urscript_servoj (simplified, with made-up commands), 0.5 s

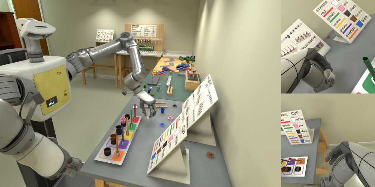R joints 111 111 -115 110 -56 59 -139, 460 -366 222, -26 65 -72, 84 -21 -50, 47, tips 13 19 135, 26 83 135, 7 83 136, -11 44 71. L joints 104 63 -111 116 -128 43 -102, 599 173 66, 10 4 -99, -95 31 -8, 18, tips 16 -35 133, 25 -68 135, 6 -70 135, -11 -44 68. Torso joints 636. Base. Camera 748 -661 579, -21 89 -40, 97 24 1
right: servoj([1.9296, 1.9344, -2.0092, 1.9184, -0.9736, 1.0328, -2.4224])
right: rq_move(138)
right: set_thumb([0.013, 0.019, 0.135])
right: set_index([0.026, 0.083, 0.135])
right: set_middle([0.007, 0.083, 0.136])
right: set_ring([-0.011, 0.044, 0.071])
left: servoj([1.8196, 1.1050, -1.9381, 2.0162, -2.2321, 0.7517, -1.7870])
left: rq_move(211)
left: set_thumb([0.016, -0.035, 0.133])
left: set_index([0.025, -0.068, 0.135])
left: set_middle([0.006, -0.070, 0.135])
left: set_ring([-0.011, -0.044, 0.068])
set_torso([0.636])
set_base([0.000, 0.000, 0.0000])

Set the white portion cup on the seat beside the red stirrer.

right: servoj([1.9298, 1.9340, -2.0088, 1.9182, -0.9741, 1.0331, -2.4214])
right: set_thumb([0.014, 0.019, 0.135])
right: set_middle([0.007, 0.082, 0.136])
left: servoj([1.9886, 1.0768, -1.8810, 2.0619, -2.0168, 1.1245, -1.5324])
left: rq_move(243)
left: set_thumb([0.015, -0.036, 0.134])
left: set_index([0.025, -0.067, 0.135])
left: set_middle([0.007, -0.068, 0.134])
left: set_ring([-0.011, -0.044, 0.064])
set_base([0.000, 0.000, -0.0001])
